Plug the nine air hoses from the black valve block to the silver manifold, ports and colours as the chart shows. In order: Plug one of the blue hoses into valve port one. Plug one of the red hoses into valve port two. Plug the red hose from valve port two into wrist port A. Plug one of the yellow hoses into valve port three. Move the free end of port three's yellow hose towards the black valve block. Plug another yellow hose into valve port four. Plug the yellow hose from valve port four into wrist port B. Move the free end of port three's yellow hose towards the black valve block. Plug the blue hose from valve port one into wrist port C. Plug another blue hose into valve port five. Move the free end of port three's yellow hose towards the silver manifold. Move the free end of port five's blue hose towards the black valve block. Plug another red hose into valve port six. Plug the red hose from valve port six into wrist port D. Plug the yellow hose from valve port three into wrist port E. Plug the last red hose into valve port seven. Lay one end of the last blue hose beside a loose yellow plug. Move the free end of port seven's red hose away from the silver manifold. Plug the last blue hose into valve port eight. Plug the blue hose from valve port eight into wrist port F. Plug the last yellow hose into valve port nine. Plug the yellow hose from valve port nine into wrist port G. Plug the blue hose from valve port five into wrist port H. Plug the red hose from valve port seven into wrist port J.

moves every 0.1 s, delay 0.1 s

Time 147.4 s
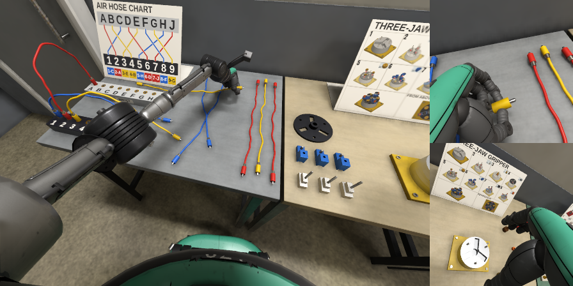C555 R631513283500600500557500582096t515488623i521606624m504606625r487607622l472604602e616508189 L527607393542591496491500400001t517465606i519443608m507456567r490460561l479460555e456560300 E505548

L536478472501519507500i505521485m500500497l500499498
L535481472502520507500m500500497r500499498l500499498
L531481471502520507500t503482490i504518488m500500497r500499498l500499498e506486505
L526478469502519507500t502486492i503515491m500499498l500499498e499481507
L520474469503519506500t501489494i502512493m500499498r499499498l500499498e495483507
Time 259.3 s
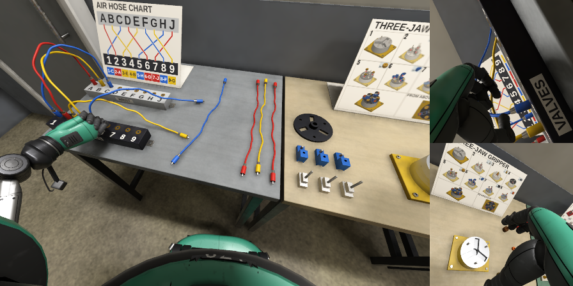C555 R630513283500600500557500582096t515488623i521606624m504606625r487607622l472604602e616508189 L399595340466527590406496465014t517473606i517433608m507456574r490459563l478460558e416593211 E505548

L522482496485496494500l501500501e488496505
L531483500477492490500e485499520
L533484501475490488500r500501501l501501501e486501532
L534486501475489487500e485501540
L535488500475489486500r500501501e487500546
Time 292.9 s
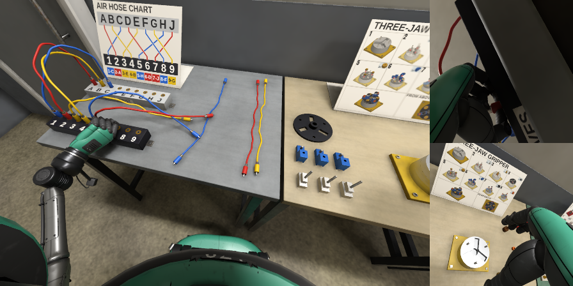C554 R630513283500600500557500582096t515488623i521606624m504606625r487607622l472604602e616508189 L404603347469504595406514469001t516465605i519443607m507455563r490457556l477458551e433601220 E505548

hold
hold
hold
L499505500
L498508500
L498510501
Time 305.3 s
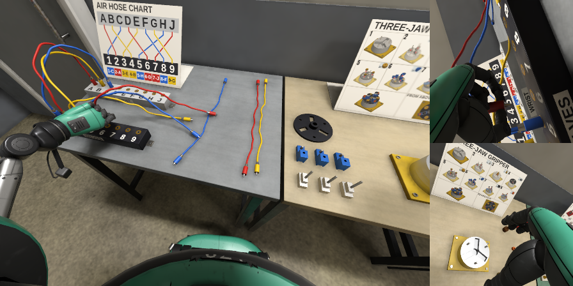C555 R630513283500600500557500582096t515488623i521606624m504606625r487607622l472604602e616508189 L404596347469543585406500465002t516465606i521442609m507455562r490456555l478458550e405589219 E505548

hold
hold
hold
hold
hold
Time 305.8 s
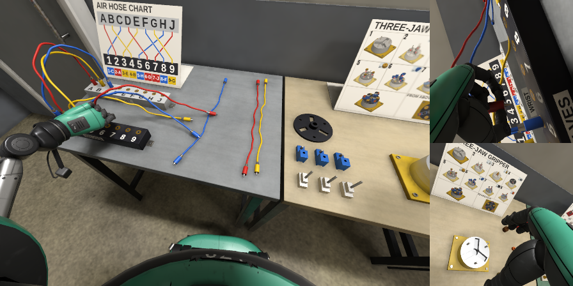C555 R630513283500600500557500582096t515488623i521606624m504606625r487607622l472604602e616508189 L404596347469543585406500465002t516465606i521442609m507455562r490456555l478458550e405589219 E505548

hold
hold
hold
hold
hold
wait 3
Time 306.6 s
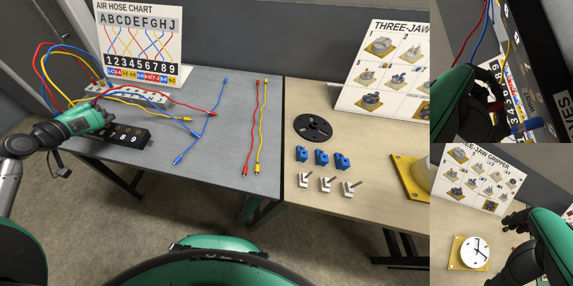C555 R630513283500600500557500582096t515488623i521606624m504606625r487607622l472604602e616508189 L404596347469543585406500465002t516465606i521442609m507455562r490456555l478458550e405589219 E505548

hold
hold
hold
hold
hold
hold
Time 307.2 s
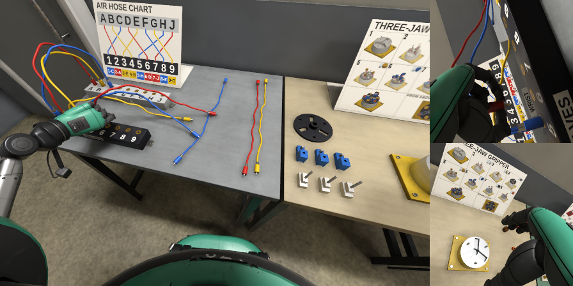C555 R630513283500600500557500582096t515488623i521606624m504606625r487607622l472604602e616508189 L404596347469543585406500465002t516465606i521442609m507455562r490456555l478458550e405589219 E505548

hold
hold
hold
hold
hold
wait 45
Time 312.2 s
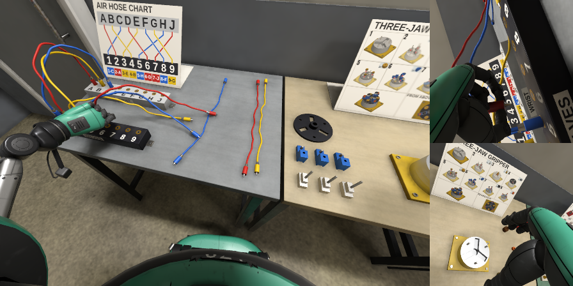C555 R630513283500600500557500582096t515488623i521606624m504606625r487607622l472604602e616508189 L404596347469543585406500465002t516465606i521442609m507455562r490456555l478458550e405589219 E505548

hold
hold
hold
hold
hold
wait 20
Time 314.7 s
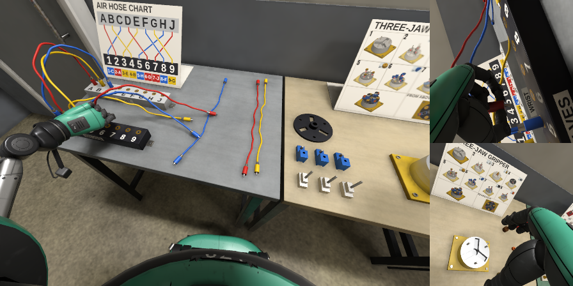C555 R630513283500600500557500582096t515488623i521606624m504606625r487607622l472604602e616508189 L404596347469543585406500465002t516465606i521442609m507455562r490456555l478458550e405589219 E505548

hold
hold
hold
hold
hold
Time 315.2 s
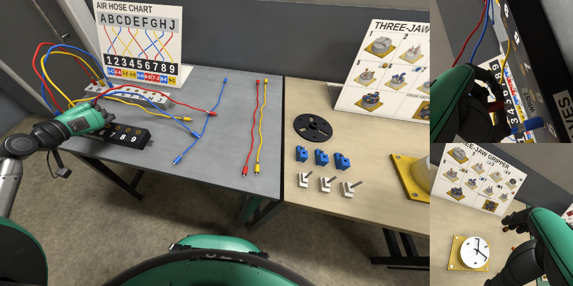C555 R630513283500600500557500582096t515488623i521606624m504606625r487607622l472604602e616508189 L404596347469543585406500465002t516465606i521442609m507455562r490456555l478458550e405589219 E505548

hold
hold
hold
hold
hold
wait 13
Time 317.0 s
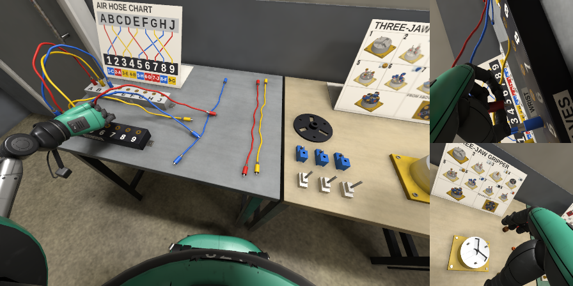C555 R630513283500600500557500582096t515488623i521606624m504606625r487607622l472604602e616508189 L404596347469543585406500465002t516465606i521442609m507455562r490456555l478458550e405589219 E505548

hold
hold
hold
hold
hold
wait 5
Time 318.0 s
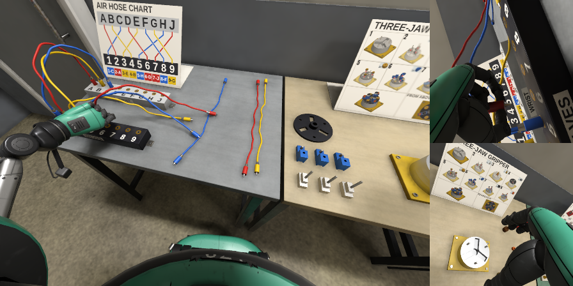C555 R630513283500600500557500582096t515488623i521606624m504606625r487607622l472604602e616508189 L404596347469543585406500465002t516465606i521442609m507455562r490456555l478458550e405589219 E505548

hold
hold
hold
hold
hold
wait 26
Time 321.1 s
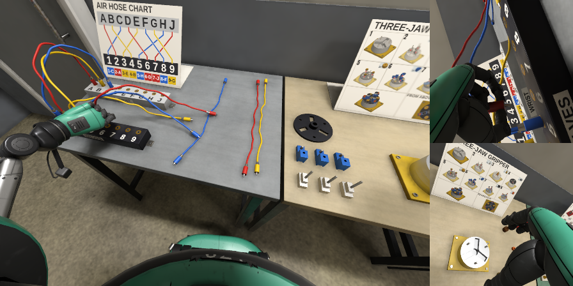C555 R630513283500600500557500582096t515488623i521606624m504606625r487607622l472604602e616508189 L404596347469543585406500465002t516465606i521442609m507455562r490456555l478458550e405589219 E505548

hold
hold
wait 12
Le505504502
Le513510504
Le518513507
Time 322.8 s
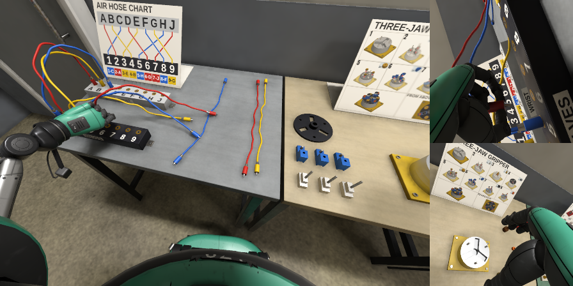C555 R630513283500600500557500582096t515488623i521606624m504606625r487607622l472604602e616508189 L404596347469543585406500466002t516465606i521442609m507455562r490456555l478458550e407591219 E505548

L503490497497501499500e511508508
L508469491490503497500e491496512
L515453484484505495500t503488494i500514492r499500501l500501501e474486517
L522450478481505495500
L529456473481505495500t504485493i501516490
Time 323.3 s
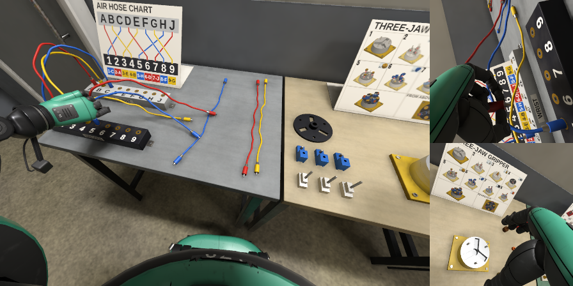C554 R630513283500600500557500582096t515488623i521606624m504606625r487607622l472604602e616508189 L410582342476559578404500471002t515465606i520442609m507455562r490456556l478458551e402589226 E505548

L534462470481505495500t504483491i502518488
L538468469481506494500t505481489i504520486
L541472469481506495500t505479487i505522484
L544477470481506495500t505477485i505523482
L547482471481506496500t505477486
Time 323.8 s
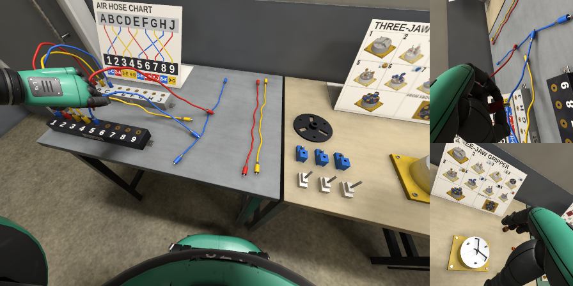C555 R630513283500600500557500582096t515488623i521606624m504606625r487607622l472604602e616508189 L432566324489583554402500480001t515465605i518443609m507455562r489456556l478459551e390578236 E505548

L550488473481507496500
L552492475481507497500i505523483
L554495476481507497500
L554497477481507497500e490465538
L553500478481507497500e501475542
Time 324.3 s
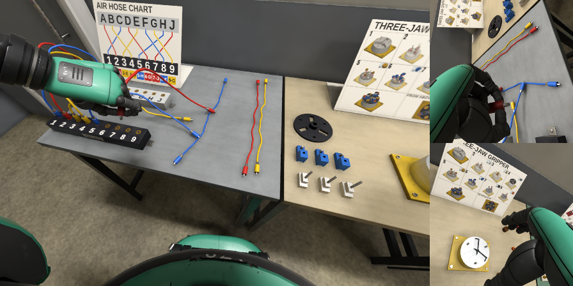C555 R630513283500600500557500582096t515488623i521606624m504606625r487607622l472604602e616508189 L456564312496596529400499491001t515465606i519443609m507455562r489456556l478459551e382561252 E505548

L553506480481507498500e516496547
L553514483481507498500
L551525488481507498500
L546534492481506499500
L542541496482506500500
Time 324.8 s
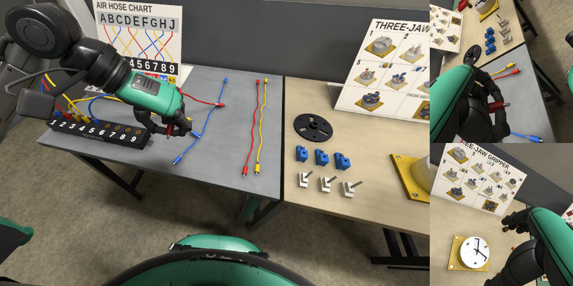C555 R630513283500600500557500582096t515488623i521606624m504606625r487607622l472604602e616508189 L481573304499600496400499502001t515465606i519443609m507455562r489456556l478459551e395566273 E505548

L538545499482506500500
L535548502483505500500
L530550505485504500500
L524553510488504501500
L516554514490503501500
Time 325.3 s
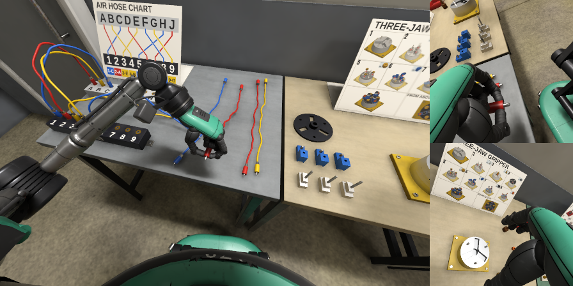C555 R630513283500600500557500582096t515488623i521606624m504606625r487607622l472604602e616508189 L497597304496595468401500511001t515465606i519443609m507455562r489456556l478459551e411577279 E505548

L509552516493502500500
L505545515496501500500
L502536511498501500500
L502524506
L500512502
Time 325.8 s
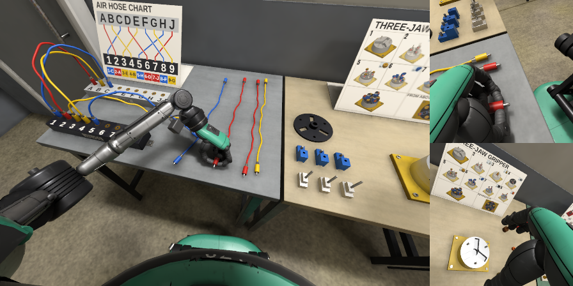C555 R630513283500600500557500582096t515488623i521606624m504606625r487607622l472604602e616508189 L500618310494592460401500514001t515465606i519443609m507455562r489456556l478459551e419582279 E505548

Lt505480489i504520486
Lt504484492i503517489m500500499r500500499l500499499
L500499500t504489495i502513493
Lt503491496i501510494
Lt501496499i499505498m500500501l500501500
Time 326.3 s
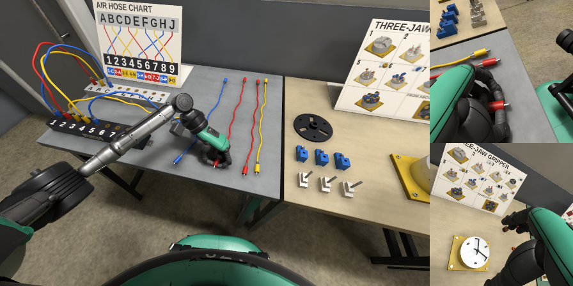C555 R630513283500600500557500582096t515488623i521606624m504606625r487607622l472604602e616508189 L500619310495592461401500514002t515466606i519442609m507455561r490457555l477458550e419582279 E505548

Lt499500500i498500500m500500501r500500501l500501501
Lt500501500i501500500
Lt500502499i501499499
Lt500502499i500499498
Lt500505499i499495498m500500501r500500501l501500501
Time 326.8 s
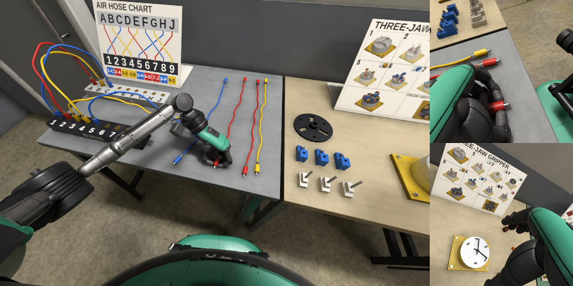C555 R630513283500600500557500582096t515488623i521606624m504606625r487607622l472604602e616508189 L500619310495592461401500514006t515468606i519440609m507455562r490457556l477459551e419582279 E505548

Lt501509500i498490498m500501505r500502503l501502503
Lt502507501i499493499m500502507r501504505l502503504
Lt502502501i499497500m500502507r500501505l501501504
Lt502498500m500500506r500500503l501500503
Lm500500505r500500502l500500502
